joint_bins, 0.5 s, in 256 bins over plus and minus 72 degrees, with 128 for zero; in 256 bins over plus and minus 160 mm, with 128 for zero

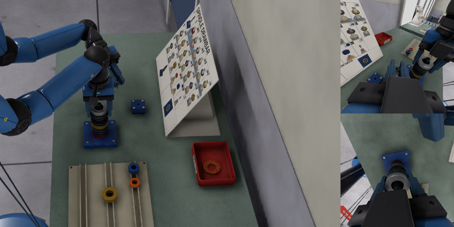R joints -45 29 67 0 -96 -45, 450 160 981, 0 0 -100, 100 1 0, 56. L joints 34 10 76 70 -95 -96, 518 260 1019, 43 -83 -34, -89 -46 0, 14. Torso joints 845. Base. Camera 451 -1014 2175, 14 69 -71, 99 -13 6

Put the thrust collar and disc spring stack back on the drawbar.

128 128 125 128 131 128 124 128 128 128 128 128 128 1 128 128 128 128
